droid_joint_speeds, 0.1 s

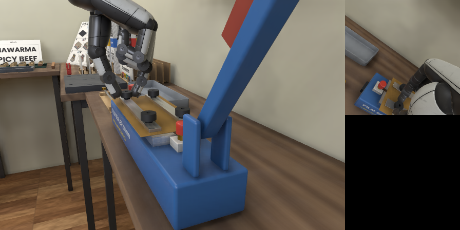R joints 6 -20 115 -14 57 -19, 518 -25 103, -1 -1 -100, 100 -6 -1, 6, tips 22 47 176, 22 85 178, 9 64 89, -14 61 79, -31 59 72. Torso joints 203. Base. Camera 411 -507 205, 37 88 -31, 92 -39 0

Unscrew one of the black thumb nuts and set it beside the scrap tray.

[0.35, 0.17, -0.14, 0.87, 0.32, -1.80, 1.00, 0.000, 0.000, 0.000, 0.000, 0.000, 0.000, 0.000, 0.000, 0.000, 0.000, 0.000, 0.000, 0.000, 0.000, 0.000, 0.000, 0.000, 0.000, 0.00]
